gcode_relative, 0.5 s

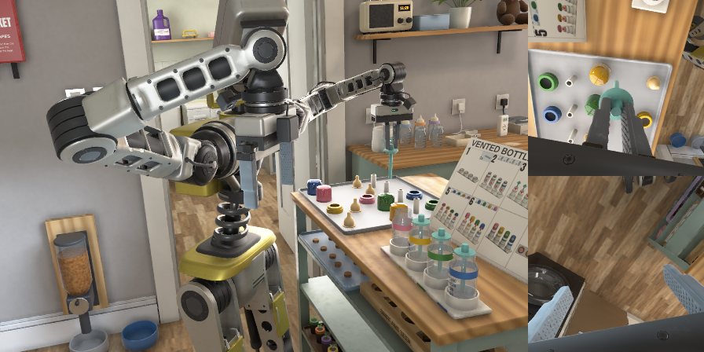R 304 -353 367, 0 0 -100, 0 100 0, 110. L 294 423 259, 0 1 -100, -81 -59 0, 14. Base. Camera 647 -977 598, -47 83 -28, 88 48 -6

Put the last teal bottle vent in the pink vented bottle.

T2 G91 G1 X46.6 Y-107.4 Z3.4 A0.0 B0.0 C0.0 S0.3
